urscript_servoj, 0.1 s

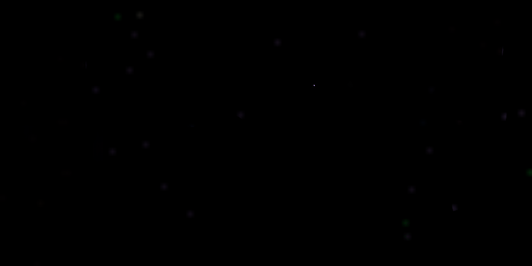R joints 148 84 -117 134 -153 108 -61, 410 -428 1175, 79 -36 -51, -8 -87 49, 0, tips 33 78 95, 29 109 121, 6 40 64, -10 37 59, -22 38 54. L joints 88 40 -55 82 110 -31 17, 569 32 1228, 20 -89 -40, -74 13 -66, 96, tips 15 12 123, 21 -106 124, 4 -106 125, -13 -107 122, -28 -104 102. Torso joints 652. Camera 919 927 1463, -40 -89 -20, -91 41 1
servoj([2.5892, 1.4665, -2.0477, 2.3340, -2.6733, 1.8814, -1.0683]) # right
rq_move(255) # right
set_thumb([0.033, 0.078, 0.095]) # right
set_index([0.029, 0.109, 0.121]) # right
set_middle([0.006, 0.040, 0.064]) # right
set_ring([-0.010, 0.037, 0.059]) # right
set_little([-0.022, 0.038, 0.054]) # right
servoj([1.5296, 0.7050, -0.9664, 1.4323, 1.9148, -0.5329, 0.2997]) # left
rq_move(0) # left
set_thumb([0.015, 0.012, 0.123]) # left
set_index([0.021, -0.106, 0.124]) # left
set_middle([0.004, -0.106, 0.125]) # left
set_ring([-0.013, -0.107, 0.122]) # left
set_little([-0.028, -0.104, 0.102]) # left
set_torso([0.652])

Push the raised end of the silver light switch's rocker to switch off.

halt
